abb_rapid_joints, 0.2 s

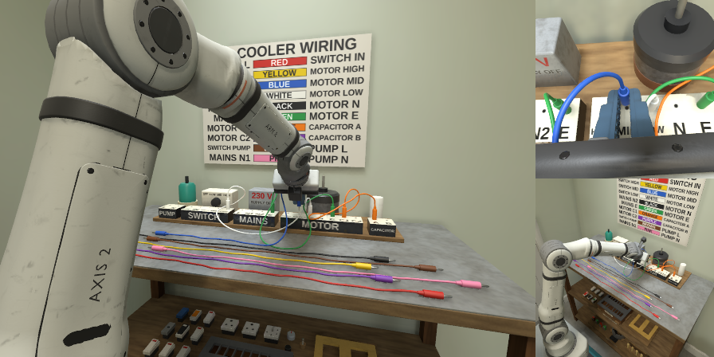R joints 16 10 102 36 23 -45, 677 -130 88, 77 1 -64, 1 -100 0, 10. Torso joints 200. Camera -55 -208 248, 97 22 -14, 22 -97 0
MoveAbsJ [16.5,10.2,102.2,35.5,22.6,-44.8], vmax, fine, tool0;
g_MoveTo 9.7;
Set_torso [200.3];

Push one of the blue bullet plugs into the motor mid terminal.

MoveAbsJ [16.6,10.4,102.8,36.8,22.0,-46.2], vmax, fine, tool0;
g_MoveTo 0.1;
